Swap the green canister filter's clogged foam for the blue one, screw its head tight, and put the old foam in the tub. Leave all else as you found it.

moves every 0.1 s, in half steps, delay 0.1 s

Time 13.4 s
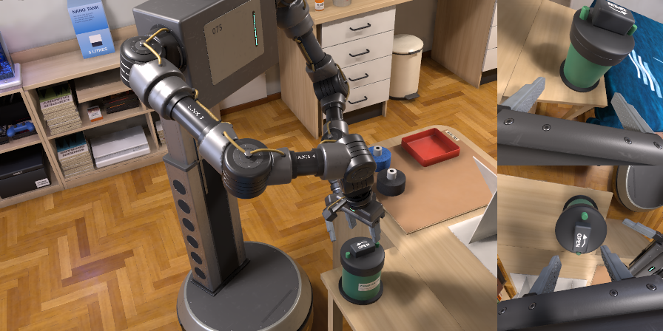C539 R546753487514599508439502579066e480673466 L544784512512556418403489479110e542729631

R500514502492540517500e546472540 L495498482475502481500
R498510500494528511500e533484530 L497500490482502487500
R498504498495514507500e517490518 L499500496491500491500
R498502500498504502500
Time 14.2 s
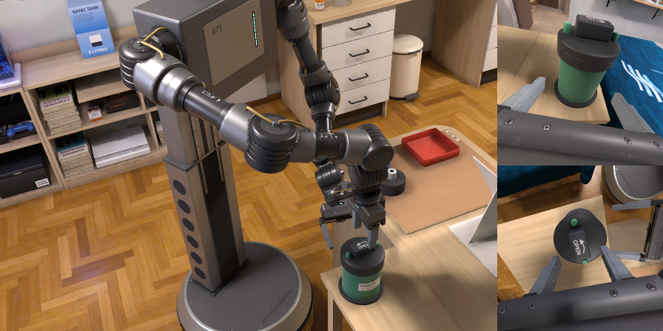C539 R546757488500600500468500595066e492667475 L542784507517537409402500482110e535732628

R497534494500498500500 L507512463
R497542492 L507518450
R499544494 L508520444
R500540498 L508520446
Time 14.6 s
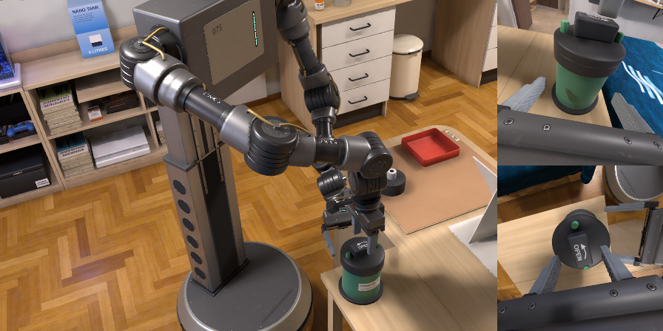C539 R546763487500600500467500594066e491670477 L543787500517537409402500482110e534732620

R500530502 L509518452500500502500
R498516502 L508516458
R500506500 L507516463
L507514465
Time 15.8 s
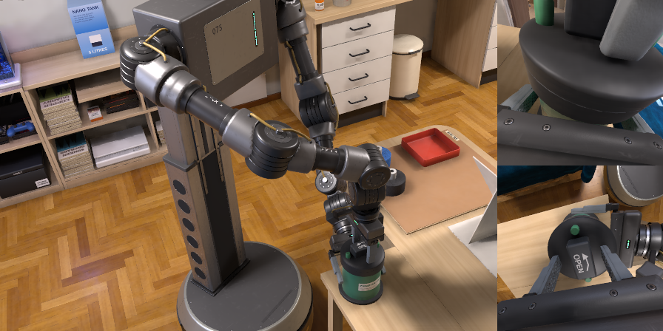C539 R546770487500600500467500594066e492674480 L546793484517537409402499482110e528727595

R498498500500500500465
hold
hold
R501500496
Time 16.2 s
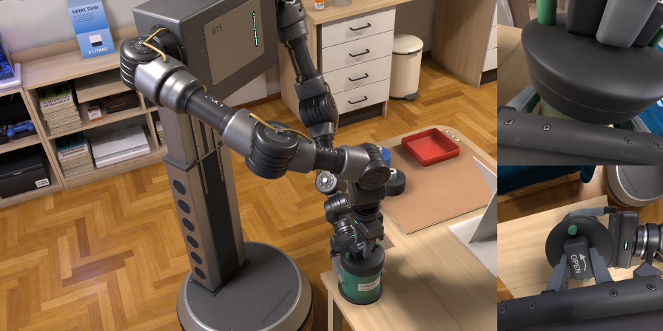C539 R546770487500600500466500594032e492674479 L546793483517537409402499482103e528727595

hold
hold
R501500496500482498500
R501500496500458500500
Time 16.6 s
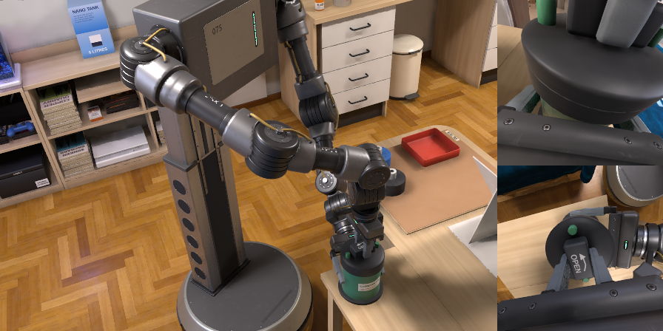C539 R546770487500600500467500594031e492674480 L546793483517537409402499482103e528727595

R502500498498424500500
R502498500498398498500
R502498500498388498500
R502498498498388500500e510468502
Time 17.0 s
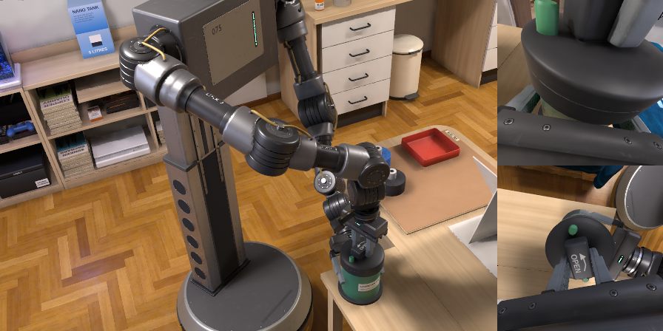C539 R545769488500600501426499567031e493672479 L546793483518537409402499480103e528727595

R502498498498388498500
R502498498498388498500
R504498497498388498500
R504498497498388498500
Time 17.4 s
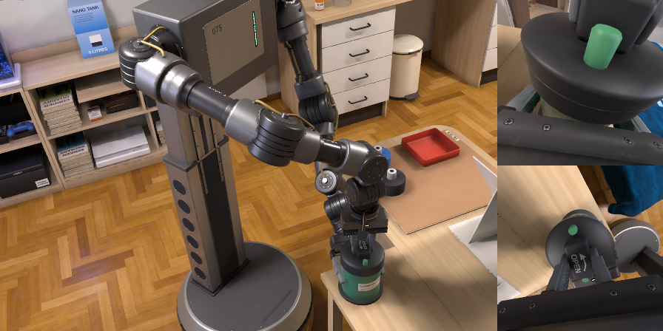C539 R545769488500600501401500489031e495666480 L546793483517537409402499481103e528727595

R504498497498388498500
R504498497498388498500e505490503
R506498497498390498500e500500500
R506498497500390498500e500500500
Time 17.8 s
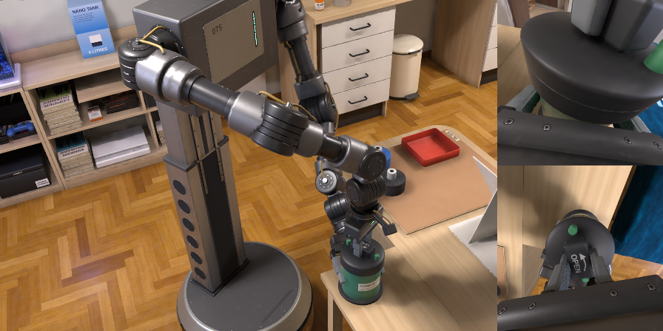C539 R545769488499600501441500419031e497662481 L546793483517537409402499482103e528726595

R506498497500388498500e500500500
R506498499500390498500e498498500
R504498499499402496500 L498500500500500498500
R504498499500420498500e495498497
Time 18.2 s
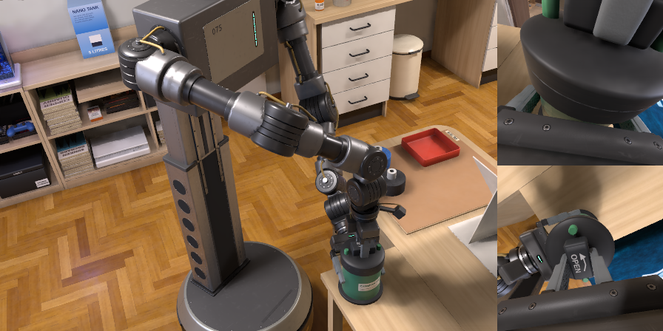C539 R545769487499600500520501402031e497662481 L546793483517537409402499482103e528727595

R506498501500454498500
R506498501500482498500
hold
hold
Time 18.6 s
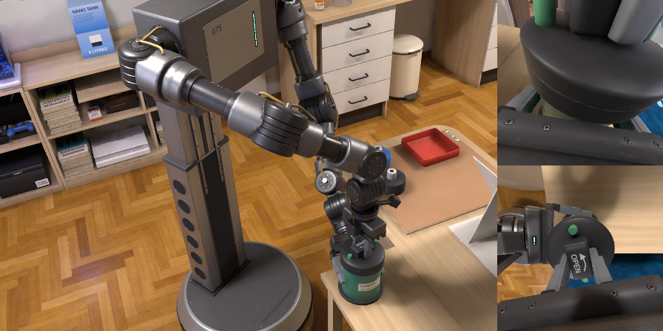C539 R545769487499600500555501416031e497662481 L546793483517537409402499481103e528727595

R504498501500500498540
R504496501500502498540
R504496501500510498540
R500500500500522498540
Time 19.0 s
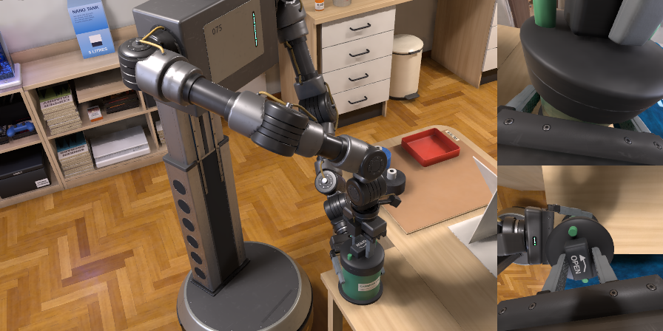C539 R546769487499600500555500416047e497661481 L546793483517537409402500481103e528727595

R500500498500542500540
R500500500500564500528
R500500500500588500500
R498500500500602500500
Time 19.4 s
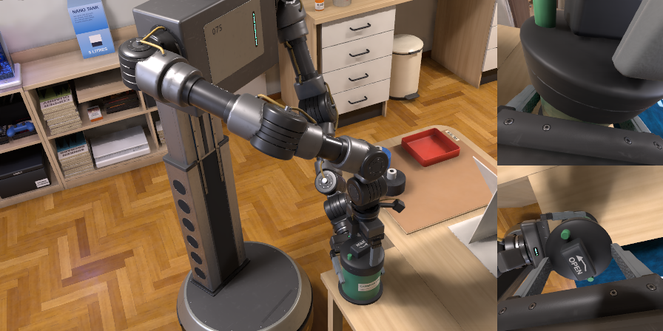C539 R546769487500600500526500404103e496664480 L546793483517537409402500481103e528727595

R498500500500608500500
R498500500500610500500
R500500500500610500500
R498500502500608500500
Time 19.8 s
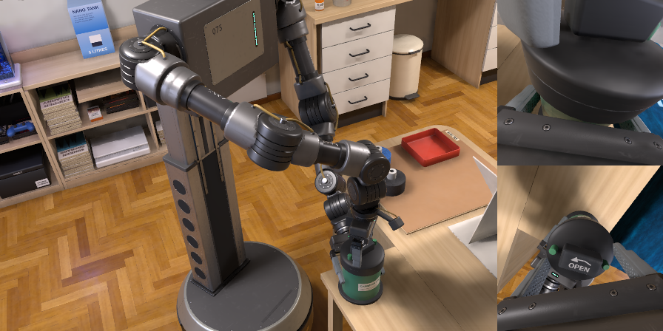C539 R546769487500600500448500414104e493669479 L546793483517537409402500481103e528727595

R498500500500608500500
R500500500500610500500
R498500500500610500500
R498500500500608500500
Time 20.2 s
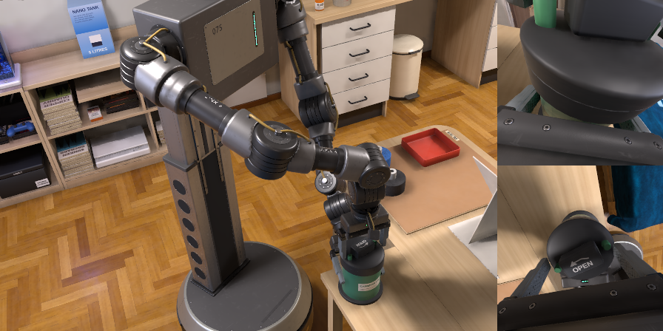C539 R546769487500600501402500481104e491675479 L546793483517537409402500481103e528727595

R498500500500610500500
R500500500500608500500
R500500500500596500500
R498500502500574500500
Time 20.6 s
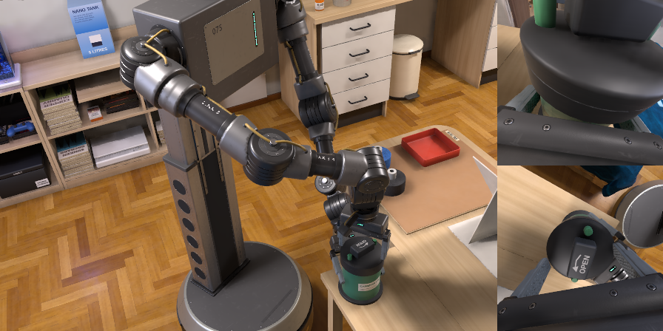C539 R545769487500600500419500559104e489680480 L546793483517537409402500481103e528727595

R498500500500542500500
R500500500500514500500
R500500500
hold
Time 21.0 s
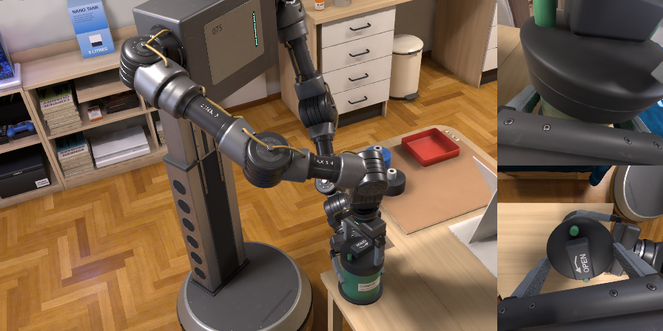C539 R545769487500600500445500584104e489682480 L546793483517537409402500481103e528727595

R500500500500500500460
R500500500500500500460
R500500500500498500460
R498498500500498500460
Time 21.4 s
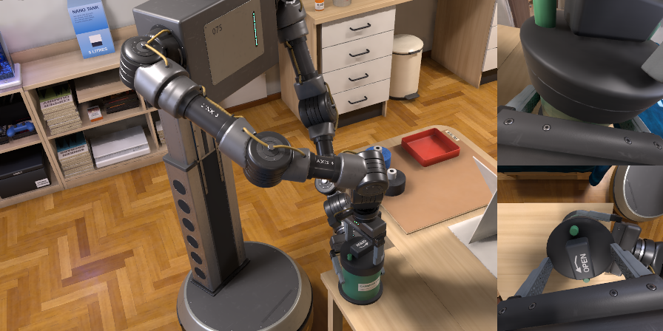C539 R545769487500600500445500584088e489682480 L546793483517537409402500481103e528727595

R498498500500500500460
R500500500500500500460
R500500500500500500467
hold
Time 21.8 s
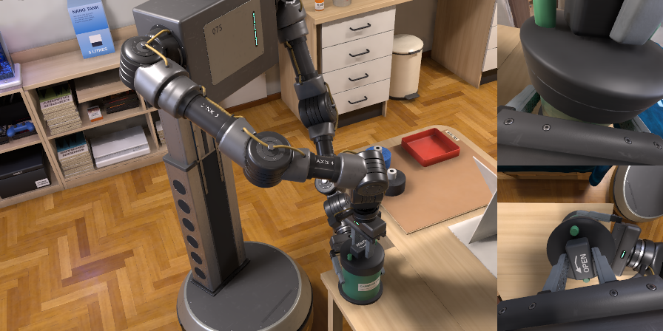C539 R545769487500600501445499583033e489681480 L546793483517537409402500481103e528727595

hold
hold
R502500500500494500500
R502500500500466500500
R502498500500432500500
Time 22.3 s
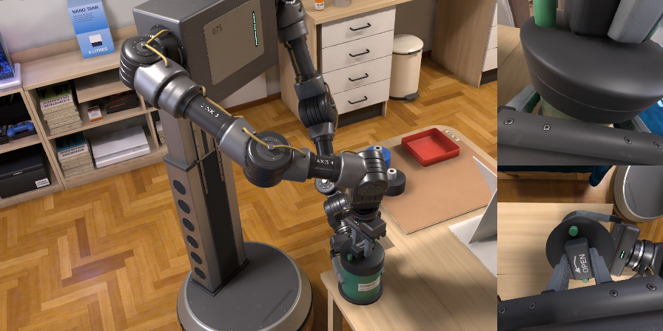C539 R545769487500600500443500582031e489681480 L546793483517537409402500481103e528727595

R502498500500406500500
R502498500500394500500
R500498500500390498500e509474491
R500498500500388498500
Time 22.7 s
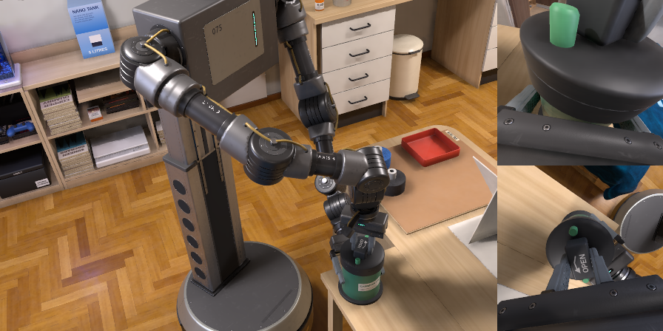C539 R545769487500600500406499533031e490678480 L546793483517537409402500481103e528727595

R502498500500388500500
R502498500498390500500
R500498500500390498500
R500498500500392498500
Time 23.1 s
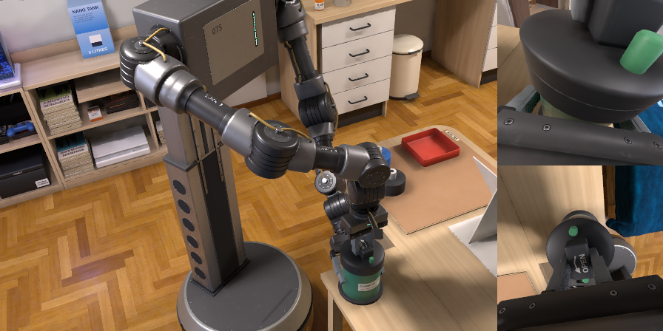C539 R545769487500600500413500451031e492673479 L546793483517537409402500481103e528726595

R500498500500390500500
R500498500500390500500
R500498500500390498500
R500498500500392498500
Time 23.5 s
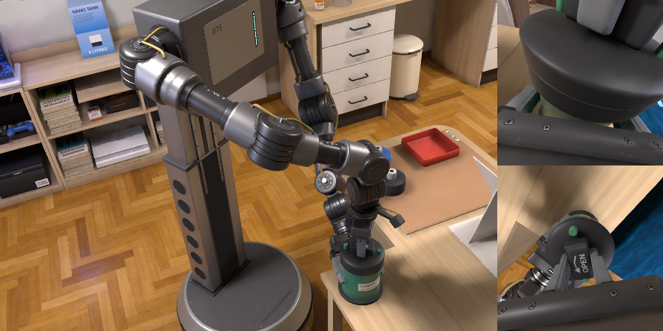C539 R545769487500600500477500403031e494668479 L546793483517537409402500481103e528726595

R500498500500402500500
R500498498498416500500
R500498498500450500500
hold
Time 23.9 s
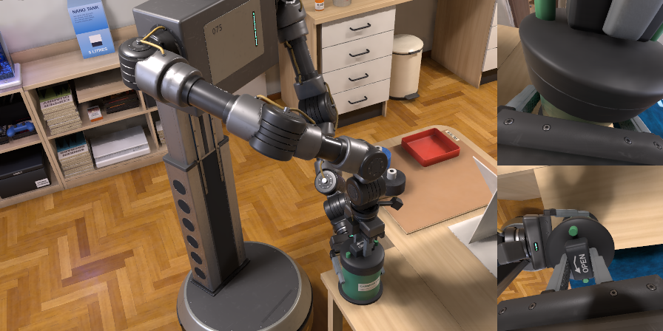C539 R545768488500600500549501413031e496663480 L546793483517537409402500481103e528726595

R500498498498498498500
hold
hold
R502498500500500500540
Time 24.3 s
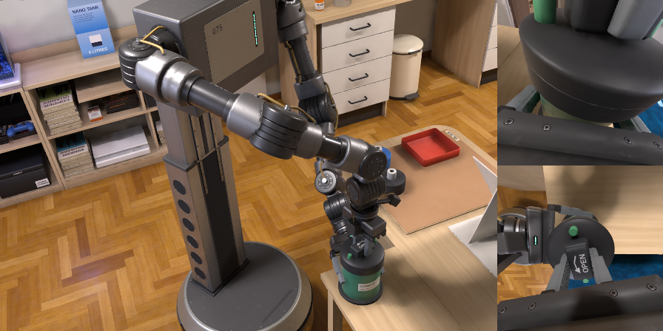C539 R545768487500600500555500417031e496662480 L546793483517537409402500481103e528727595

R502496500500502500540
R500496500500510498540
R498498500500522498540
R498500500500544500540
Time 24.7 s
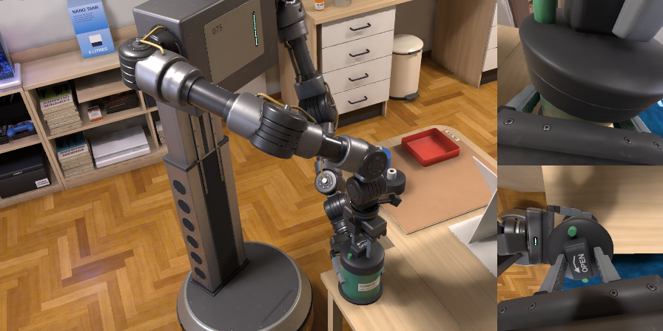C539 R545768487500600500552500415052e496662479 L546793483517537409402500481103e528726595

R500500500500564500537
R500500500500586500500
R498502500500602500500
R498500500500608500500
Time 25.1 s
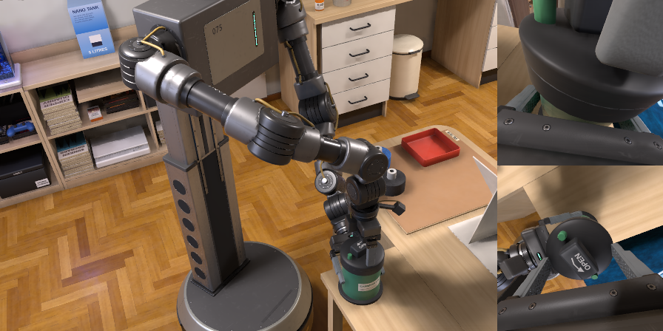C539 R545768487500600500508500400104e494665478 L546793483517537409402500481103e528727595

R498500500500610500500
R500500500500610500500
R500500500500608500500e496518503
R498500500500610500500
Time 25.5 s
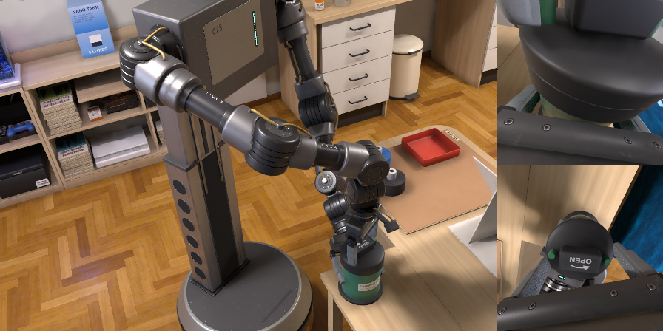C539 R545768487500600500432500426104e492671478 L546793483517537409402500481103e528726595

R498500502500610500500
R498502502502610500500
R500500500500610500500
R498500500500610500500
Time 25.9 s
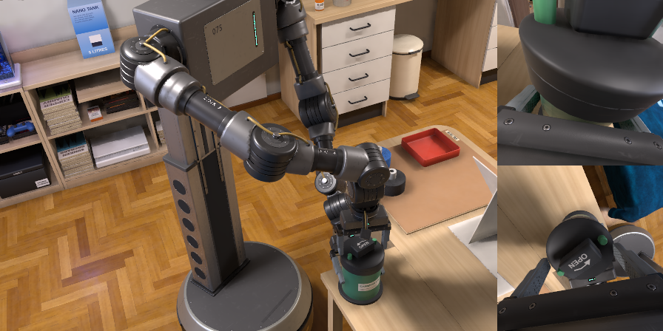C539 R545768487500600500400500501104e490676478 L546793483517537409402500481103e528727595

R500500502500606500500
R498500500500594500500
R498500500500576500500
R500500500500542500500
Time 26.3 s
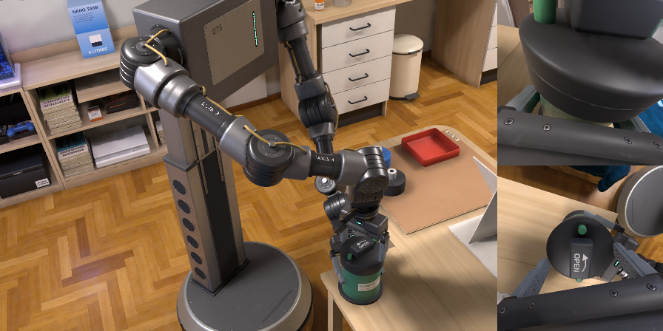C539 R545768487500600500430500572104e489680480 L546793483517537409402500481103e528727595

hold
R500500502500502500500
hold
hold
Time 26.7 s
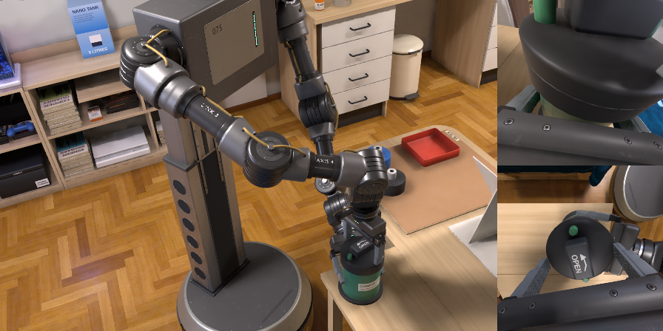C539 R545768487500600500445500584104e489681480 L546793483517537409402500481103e528727595

R498498500500498500460
R500498500500498500460
R500500500500500500460
R500500500500500500460
R498500500500500500460
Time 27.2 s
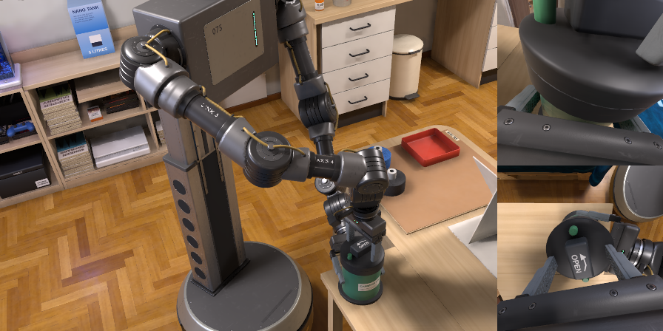C539 R545768487500600500445500583073e489681480 L546793483517537409402500481103e528727595

R500500500500500500460
R500500500500500500464
hold
hold
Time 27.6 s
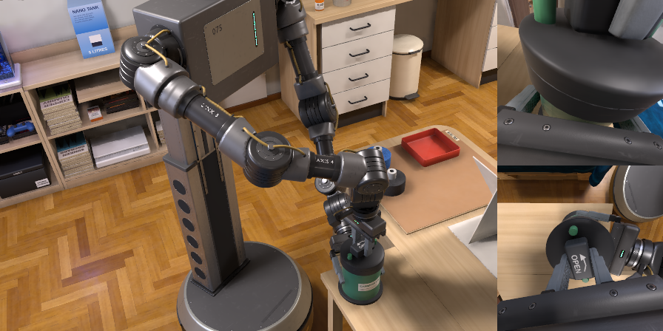C539 R545768487500600500445500583032e489681480 L546793483517537409402500481103e528727595

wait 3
R500498500500464500500
R500498500500428500500
R500498500500406500500
R500498500500396500500
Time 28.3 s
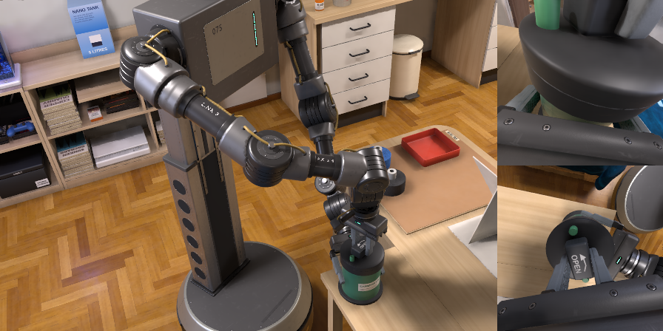C539 R545768487500600500425500566031e489680480 L546793483517537409402500481103e528727595

R500498500500392500500
R500498500500390500500e509472495
R500498500500390500500
R500498500500390500500
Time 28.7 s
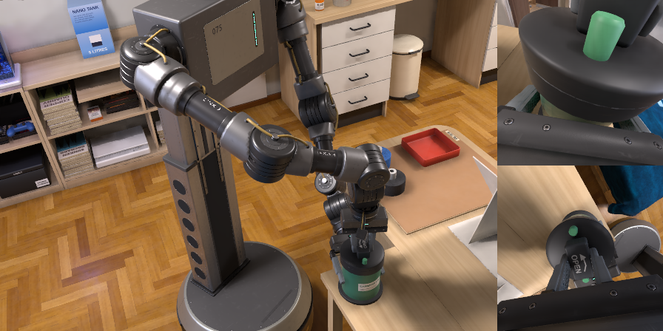C539 R545768487500600500400500491031e491675479 L546793483517537409402500481103e528727595

R500498500500390500500
R500498500500390500500
R500496500500390500500
R500496500500390500500
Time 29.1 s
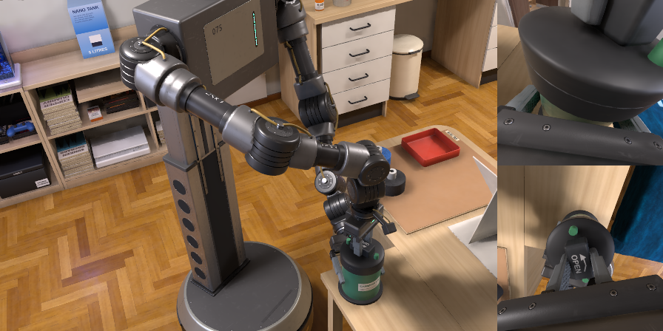C539 R545768487500600500440500420031e493670478 L546793483517537409402500481103e528727595

R500494500500388500500
R500494500500392498500
R500492500500402500500
R500492500500416500500
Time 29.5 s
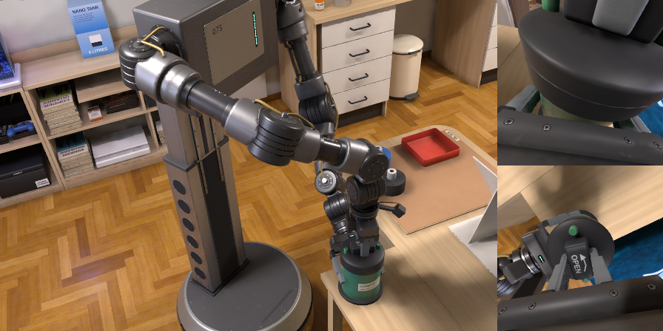C539 R545768487500600500518500402031e495665479 L546793483517537409402500481103e528727595

R500492500500450500500
R500496500500484498500
hold
hold
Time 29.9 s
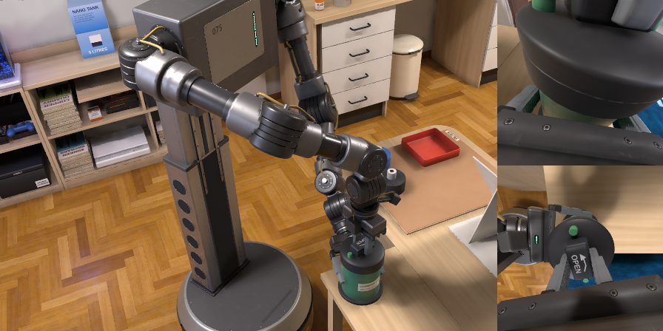C539 R545767487500600500555500417031e496661479 L546793483517537409402500481103e528727595

R500476500498506498500 L500500502500500500514
R502454498497512496500
R508446485497522490500
R514450470495534482500
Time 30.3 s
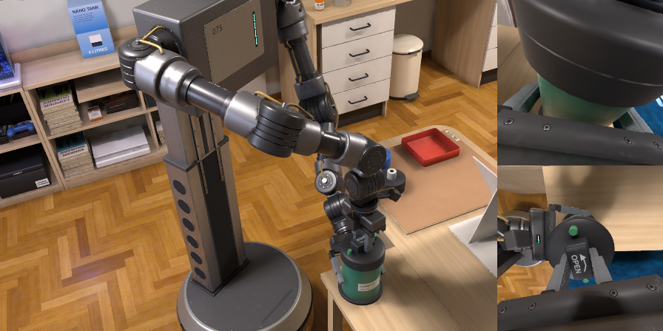C539 R545762487502600499552498414031e495658476 L546794483517537409402500481110e528727595

R521464452496546476500
R525480440498554472500e466498459
R528490433498556470500e466508465
R530492431499558468500e462516465
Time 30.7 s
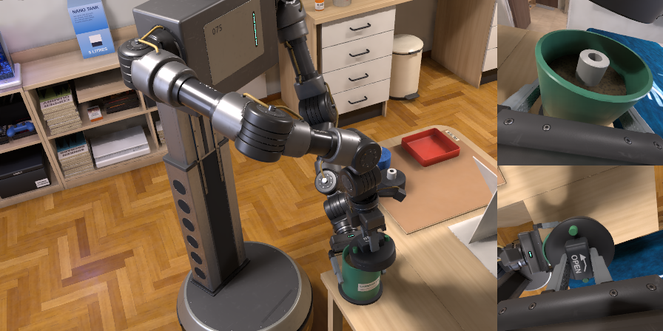C539 R550755477517598493520490403031e488655467 L546794483517537409402500481110e528727595

R528494433501556467500 L500498500
R528494433503556465500
R528496431507554465500
R528496431509552462500
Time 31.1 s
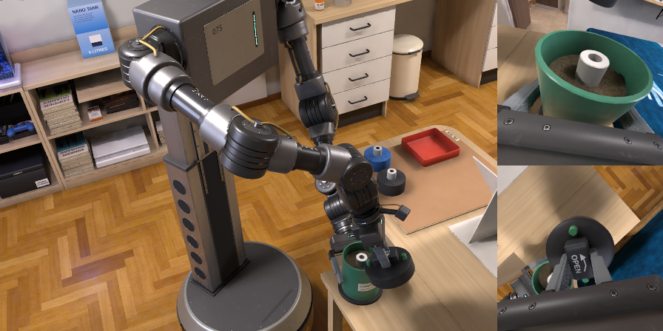C539 R556754463535592483475491404031e480659461 L546793483517537409402500481110e528727595

R525498436509548464500
R522498444507544469500
R518498457504534475500
R512498474503522481500
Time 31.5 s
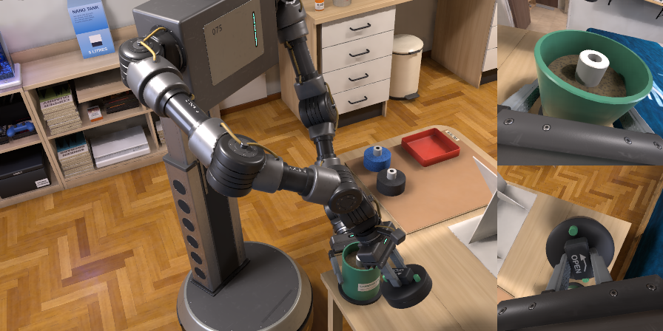C539 R562754448549583473442508419031e473666457 L546793483517537409402500481110e528727595

R506498489
R501498496499502496500
hold
L500498502
